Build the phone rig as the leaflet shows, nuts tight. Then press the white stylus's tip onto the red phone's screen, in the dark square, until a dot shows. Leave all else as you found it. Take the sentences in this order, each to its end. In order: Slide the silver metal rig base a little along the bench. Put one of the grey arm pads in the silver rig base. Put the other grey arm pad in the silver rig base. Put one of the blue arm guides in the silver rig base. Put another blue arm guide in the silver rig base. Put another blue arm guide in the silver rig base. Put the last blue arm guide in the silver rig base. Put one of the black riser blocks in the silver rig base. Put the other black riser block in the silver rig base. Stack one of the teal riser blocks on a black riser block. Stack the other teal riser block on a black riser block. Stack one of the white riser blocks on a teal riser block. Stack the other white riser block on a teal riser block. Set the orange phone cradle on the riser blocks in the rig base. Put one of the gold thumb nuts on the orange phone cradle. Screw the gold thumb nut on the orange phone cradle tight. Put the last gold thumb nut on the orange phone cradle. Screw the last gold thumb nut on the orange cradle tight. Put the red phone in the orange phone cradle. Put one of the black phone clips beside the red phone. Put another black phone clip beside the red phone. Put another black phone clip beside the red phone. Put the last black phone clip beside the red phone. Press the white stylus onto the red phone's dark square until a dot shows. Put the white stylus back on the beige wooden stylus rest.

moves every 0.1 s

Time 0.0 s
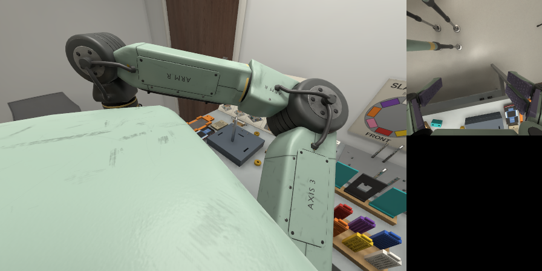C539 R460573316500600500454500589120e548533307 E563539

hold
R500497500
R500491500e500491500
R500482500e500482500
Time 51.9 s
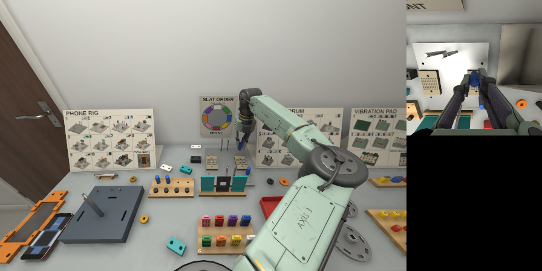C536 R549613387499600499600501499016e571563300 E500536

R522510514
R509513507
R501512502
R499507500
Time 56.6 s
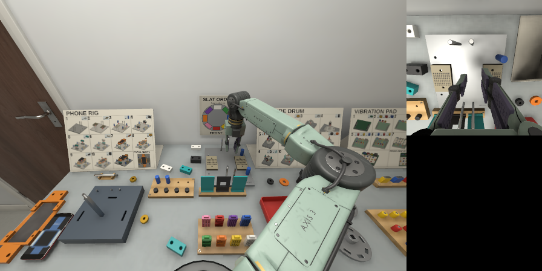C536 R534615380500600500600500499028e572562299 E500536

R441495472
R441495472
R440494473
R440495473
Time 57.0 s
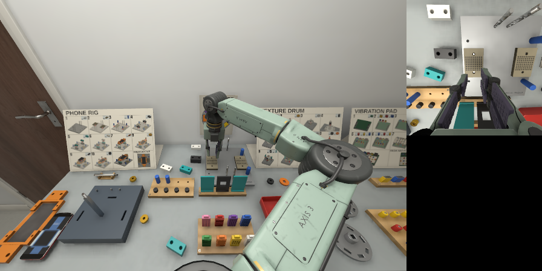C536 R513612371500600500600500499027e570558300 E500536

R439495472
R441495471
R440495471
R441495471
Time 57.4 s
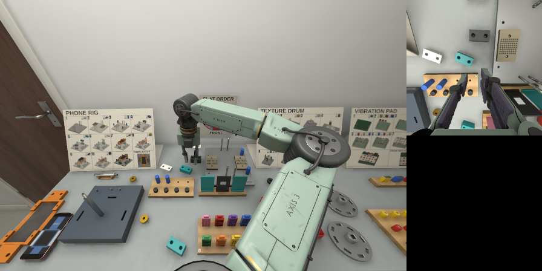C536 R486610358500600500600500499027e562554307 E500536

R444495473500499500500
R446497473e471494521
R455502478
R469507485
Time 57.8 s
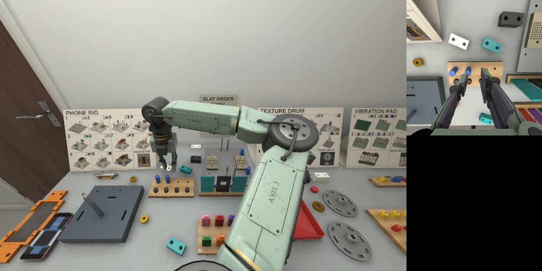C536 R466610348501600500600499499027e551551315 E500536

R484512493
R495514498
R500511500
hold
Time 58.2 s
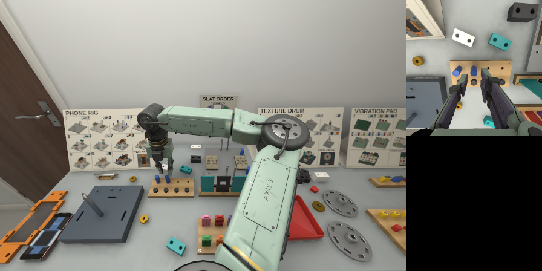C536 R463614346500600500600500499027e548552317 E500536

hold
hold
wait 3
R500508500500501500500
R499517500
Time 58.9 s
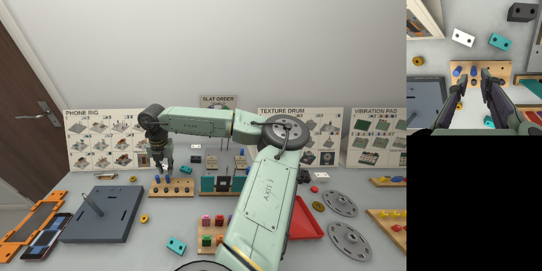C536 R463615347500600500600500499027e549552317 E500536

R499522500
R499522500
R500519500
R500515500
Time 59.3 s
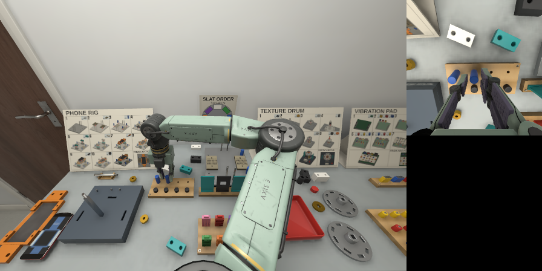C536 R463624347500600500600500499027e548556318 E500536

R500508500
R500503500
hold
hold
R500500500500500500482
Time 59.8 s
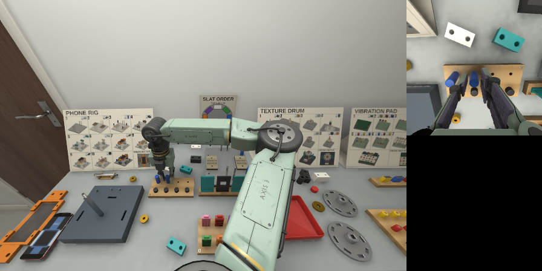C536 R463626347500600500600500499027e548557319 E500536

hold
hold
hold
hold
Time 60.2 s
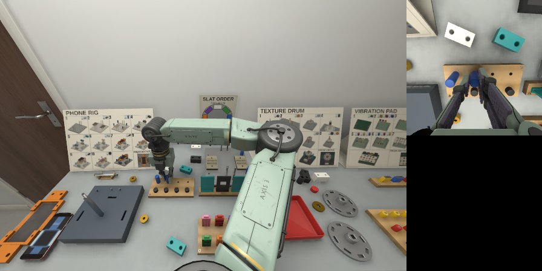C536 R463626347500600500600500499016e548557319 E500536

hold
hold
hold
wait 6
R500498500
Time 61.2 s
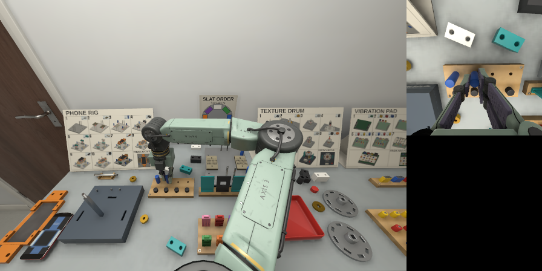C536 R463626347500600500600500499015e548557319 E500536

R500491500
R502482501
R514479504
R528480508
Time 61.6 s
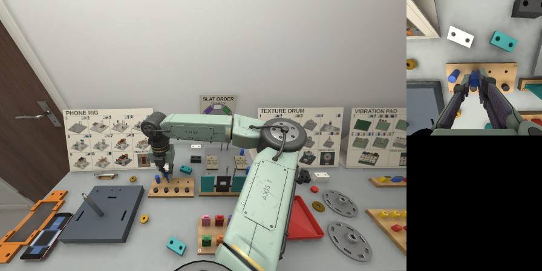C536 R465620347500600500600500499015e550554317 E500536

R542484512
R549489514
R552493515
R553494515
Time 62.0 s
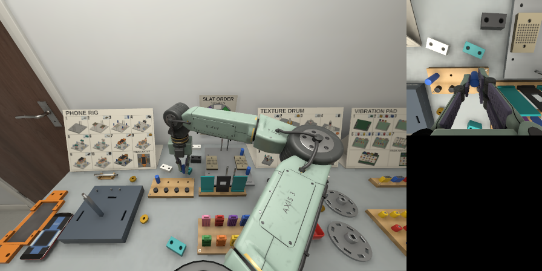C536 R484615352500600500600500499015e562554307 E500536

R554494515e526508476
R552496513e523508477
R543501511
R532506508
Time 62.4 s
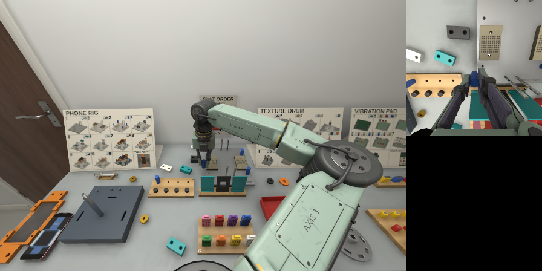C536 R504614358500600500600500499015e571557297 E500536

R517512505
R506514502
R501510500
hold
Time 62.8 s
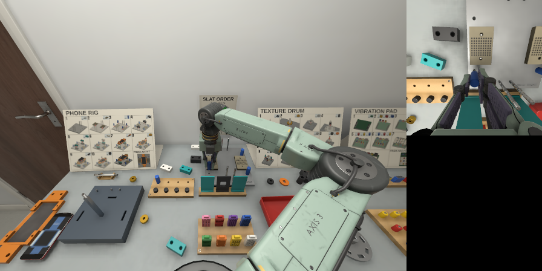C536 R509618359500600500600500499015e573560296 E500536

hold
hold
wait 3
R499508500
R499515499
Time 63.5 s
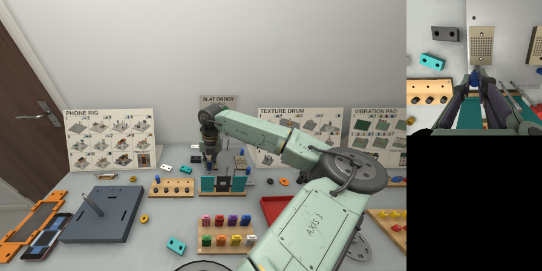C536 R509620359500600500600500499015e573560296 E500536

R499517499
R500512499
R500510499
R500511499
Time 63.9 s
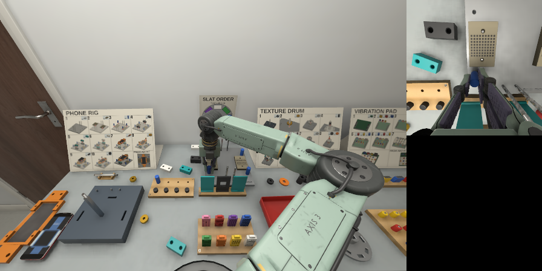C536 R509625359500600500600500499015e574562296 E500536

R499512500
R499512500
R499510500
hold
R499506500
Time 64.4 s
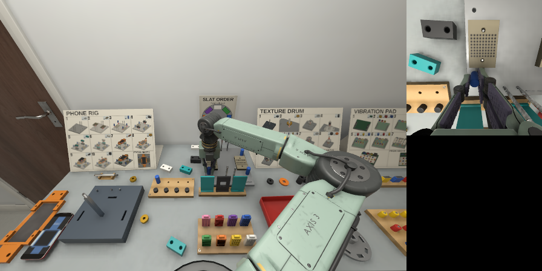C536 R509627359501600501600499499015e574563297 E500536

R500504500
R500502501
R499500501
R499499501
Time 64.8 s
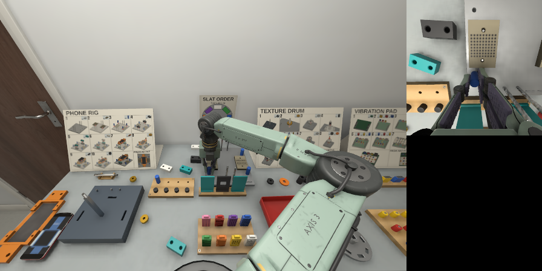C536 R509627359500600500600500499015e574563296 E500536

hold
hold
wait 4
R499499500500500501515
R499499500500500501510
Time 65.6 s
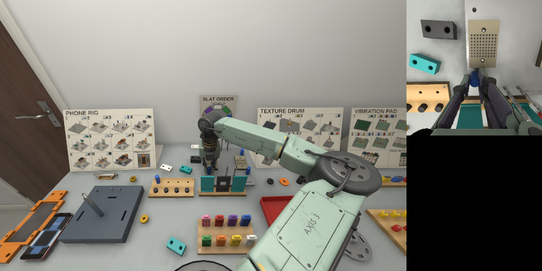C536 R508627359500600500600500499019e574563296 E500536

hold
hold
hold
hold
R500490500
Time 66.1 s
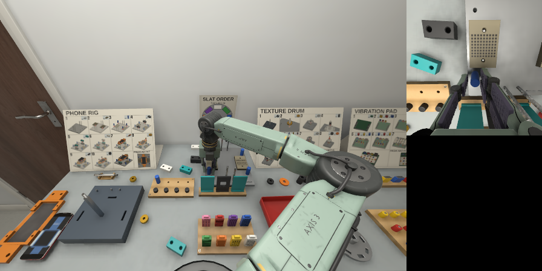C536 R508626359500600500600500499026e574563296 E500536

R499481500
R493475498
R483477496500500500504
R466480493
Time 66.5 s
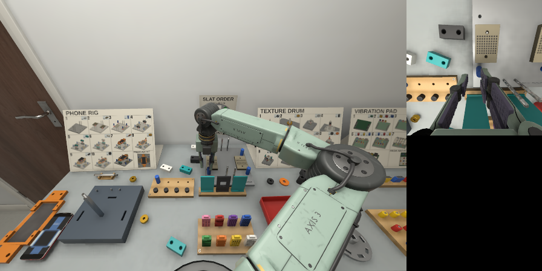C536 R505618358500600500600500498026e572559297 E500536

R452485490
R445489488500500500497
R443490487
R443492487500500500500
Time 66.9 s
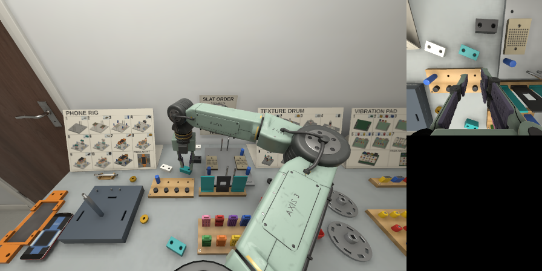C536 R481612353500600500600500498027e562553307 E500536

R444493488e465493527
R445494488
R446494488
R455499490
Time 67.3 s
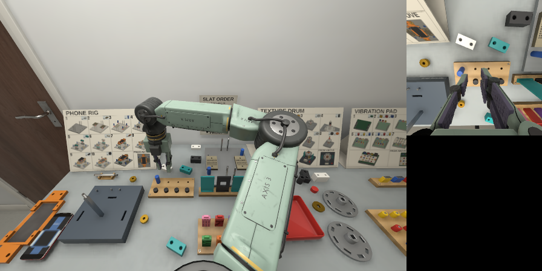C536 R459610348501600500600499498027e546550317 E500536

R464504493
R480511497
R493514499
R500511499
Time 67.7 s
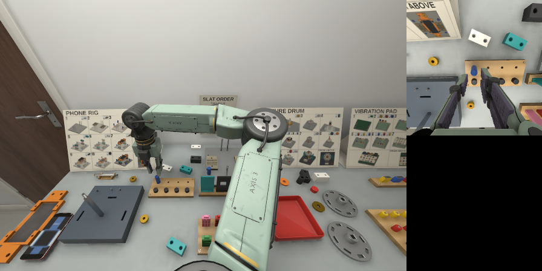C536 R452613346500600500600500498027e539550322 E500536

hold
hold
hold
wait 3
R500508501
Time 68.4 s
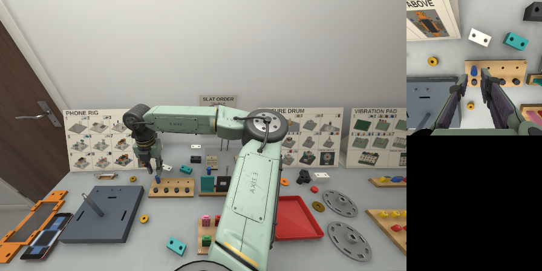C536 R452614346500600500600500498027e539551322 E500536

R500517501
R500522501
R500522500
R500519499
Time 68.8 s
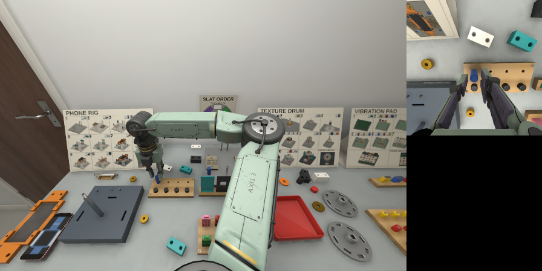C536 R452622347500600500600500498027e539554323 E500536

R500515500
R500508500
hold
hold
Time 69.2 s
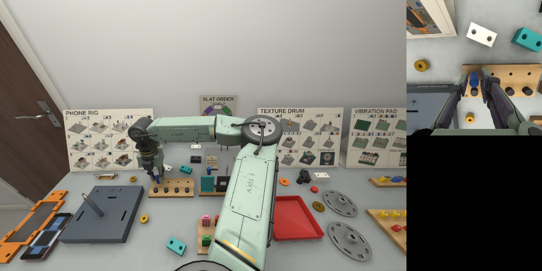C536 R452626347500600500600500498027e539556323 E500536

hold
R500500500500500500482
hold
hold
hold
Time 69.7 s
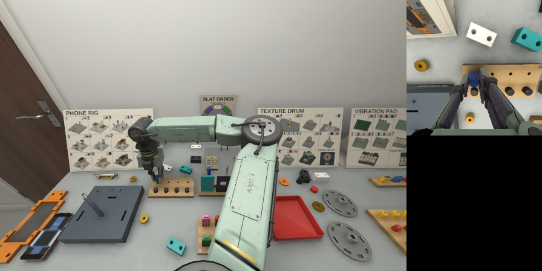C536 R452626347500600500600500498016e539556323 E500536

hold
hold
hold
hold
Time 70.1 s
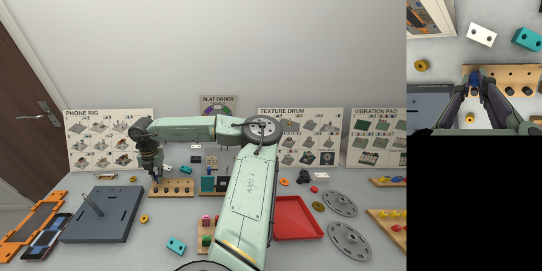C536 R452626347500600500600500498016e539556323 E500536

hold
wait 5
R500495500
R500486500
R506479506
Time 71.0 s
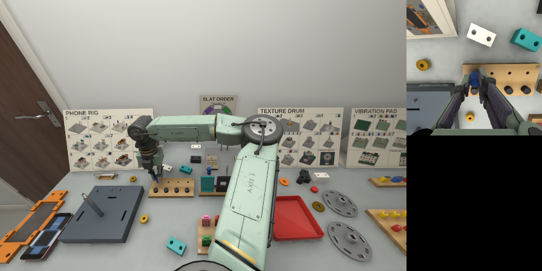C536 R452624346500600500600500498015e539555323 E500536

R517480514
R530484524
R539489531
R544493534
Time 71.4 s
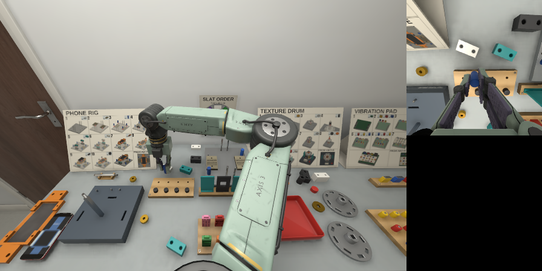C536 R462617355500600500600500499015e546553319 E500536

R545495535e521508490
R544496535
R544496536
R546496536
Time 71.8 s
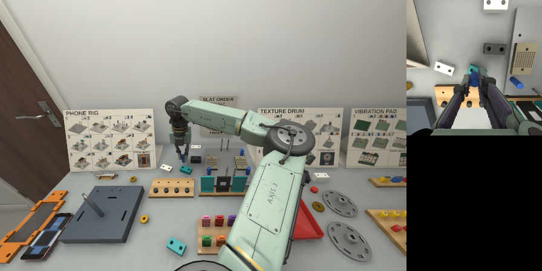C536 R481615370500600500600500498015e553556315 E500536

R544495535
R545496535
R544497535
R540500531
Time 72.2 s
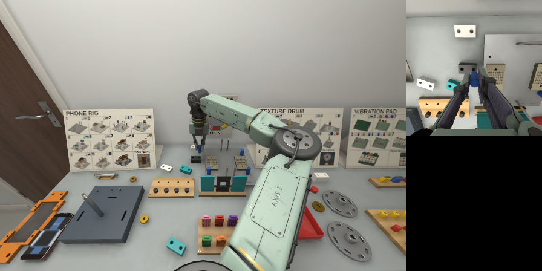C536 R500613384499600499600501498015e556558314 E500536

R531504524
R520510515
R508514507
R501512502
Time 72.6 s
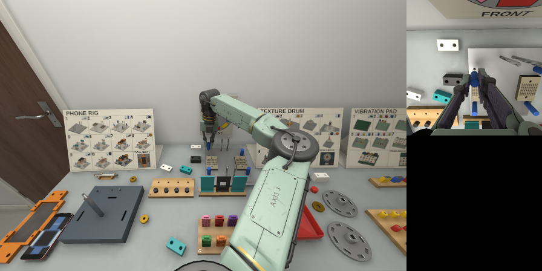C536 R509617391500600500600500498015e556561314 E500536

R499506500
hold
hold
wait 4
R500508499
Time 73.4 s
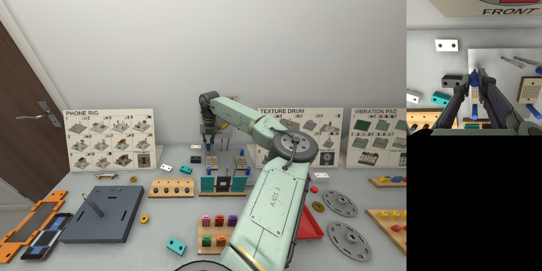C536 R509618391500600500600500498015e556561314 E500536

R500516498
R500518498
R500514499
R500511500
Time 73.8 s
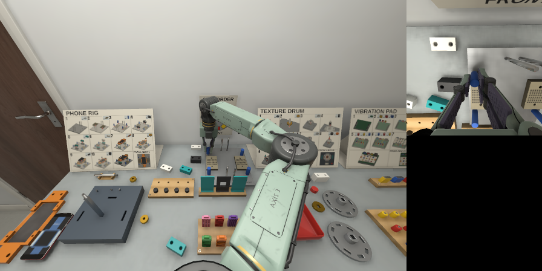C536 R509624390500600500600500498016e557564314 E500536

R500511500
R499513500
R499514500
R499512500
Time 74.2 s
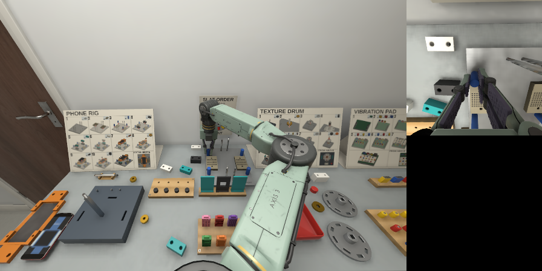C536 R509627391500600500600500498015e558565315 E500536

hold
R499508500
R499506500
R499503500
R499501500
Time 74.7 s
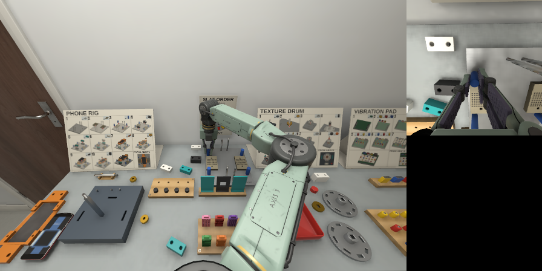C536 R509627391500600500600500498015e558565315 E500536

hold
hold
hold
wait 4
R499501500500500500515
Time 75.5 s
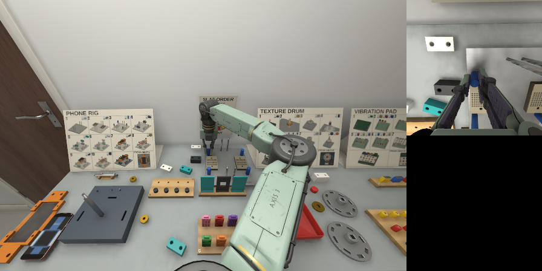C536 R509627391500600500600500498016e558565315 E500536

R499501500500500500510
hold
hold
hold
hold
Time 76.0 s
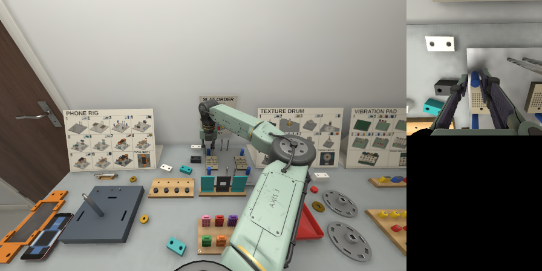C536 R509627391500600500600500498026e557565315 E500536

R501490500
R500480500500498500500
R497475498500492500500
R494477496500483500511
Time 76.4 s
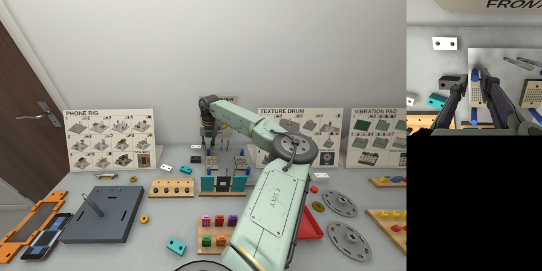C536 R508621390500600500600500503026e557562314 E500536

R490483494500472500500
R488489493500464500500
R485492492500460500500
R485494492499459500500
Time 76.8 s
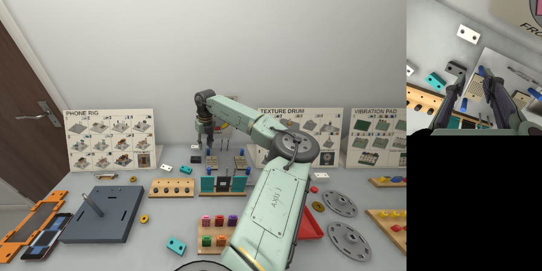C536 R504615388500600501588500547037e556561314 E500536

R485495491499458500500
R485497492500459500500
R485498492500459500500
R486499492500460500500
